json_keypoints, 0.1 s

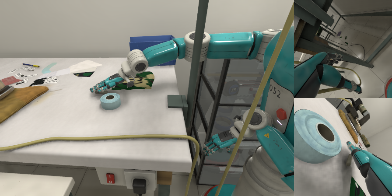R 581 -110 774, 20 2 -98, 97 11 20, 20, tips 37 69 49, 18 95 64, 3 103 66, -12 95 65, -26 81 56. L 208 -7 631, 0 0 -100, -100 0 0, 63, tips 10 8 81, 14 -69 82, 3 -70 83, -8 -70 80, -19 -69 68. Camera 398 357 1058, 9 -85 -52, -100 -9 -3
{"right": {"points": [556.9, -113.2, 891.3, 561.4, -112.7, 769.7, 600.6, -108.3, 777.9], "thumb": [36.8, 68.5, 49.2], "index": [17.8, 94.8, 63.9], "middle": [2.8, 102.6, 65.9], "ring": [-11.6, 95.4, 64.6], "little": [-26.1, 81.1, 56.4]}, "left": {"points": [208.0, -7.3, 751.4, 165.8, -6.8, 631.6, 249.2, -6.8, 631.3], "thumb": [9.9, 7.6, 81.3], "index": [13.9, -69.4, 82.1], "middle": [2.7, -69.7, 82.7], "ring": [-8.3, -70.2, 80.2], "little": [-18.6, -68.7, 67.6]}}

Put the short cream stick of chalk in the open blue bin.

{"right": {"points": [559.5, -113.2, 881.9, 564.0, -112.6, 760.3, 603.2, -108.5, 768.5], "thumb": [36.4, 68.6, 49.0], "index": [17.8, 95.0, 63.6], "middle": [2.7, 102.8, 65.9], "little": [-26.1, 81.2, 56.3]}, "left": {"points": [208.0, -7.4, 751.4, 165.8, -6.9, 631.6, 249.2, -6.9, 631.3]}}
